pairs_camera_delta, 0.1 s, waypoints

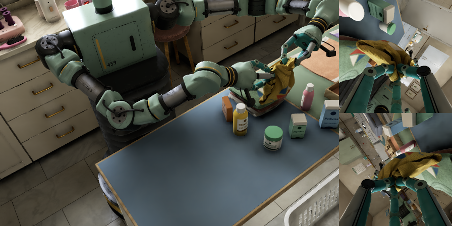R 316 -119 1050, 88 -8 46, -47 -9 88, 3, tips 0 -10 143, 6 5 142, -10 2 143. L 390 -159 1082, -62 77 -14, 39 14 -91, 5, tips 0 11 143, 6 -6 143, -11 -2 144. Base. Camera 1704, -12 -71 -70

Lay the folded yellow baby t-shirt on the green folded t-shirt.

R: position x=+3 y=+4 z=+6 rotation rx=+0.0 ry=-0.1 rz=+0.0 grip=+12 thumb thumb_x=+0 thumb_y=+19 thumb_z=-12 index index_x=-22 index_y=-13 index_z=-18 middle middle_x=+26 middle_y=-12 middle_z=-20 | L: position x=+3 y=+4 z=+6 rotation rx=+0.4 ry=+0.1 rz=-0.2 grip=+9 thumb thumb_x=+0 thumb_y=-19 thumb_z=-12 index index_x=-22 index_y=+15 index_z=-18 middle middle_x=+27 middle_y=+12 middle_z=-20 | base forward=+0 left=+0 turn_left=+0.0
